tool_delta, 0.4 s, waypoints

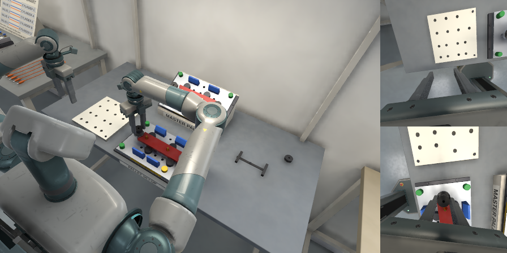R -166 775 739, 0 100 0, 72 0 69, 39. L -485 682 817, 0 100 0, 86 0 -52, 66. Base. Camera 867, 7 71 71, 100 -9 0

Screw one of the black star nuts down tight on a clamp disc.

R500500505500500500490 L500500500 B500500500
